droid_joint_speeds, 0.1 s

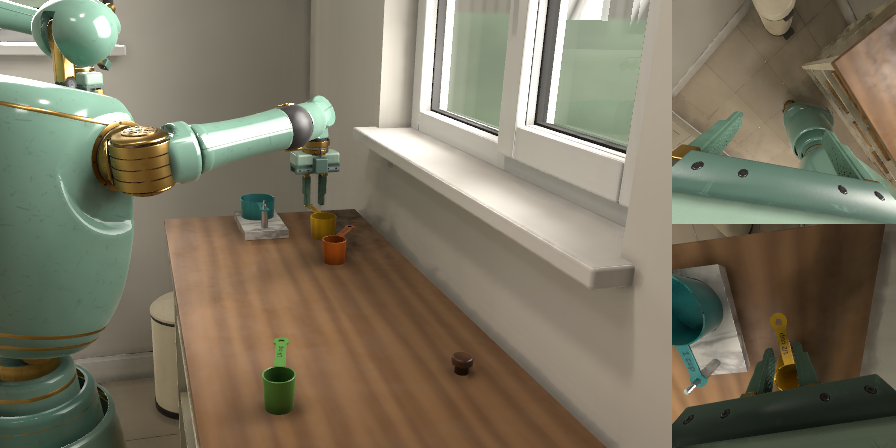R joints 112 16 -104 51 -109 102 -58, 678 -160 75, 0 1 -100, 87 -50 0, 26. L joints 21 135 14 129 164 -91 63, 366 303 246, 0 0 -100, 0 -100 0, 110. Torso joints 189. Base. Camera -610 -1194 541, 76 57 -30, 61 -79 3

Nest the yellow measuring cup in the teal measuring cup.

[-0.07, 0.00, 0.00, -0.01, -0.01, -0.07, 0.03, 0.76, 0.00, 0.00, 0.00, 0.00, 0.00, 0.00, 0.00, 0.00, 0.000, 0.000, 0.000, 0.00]
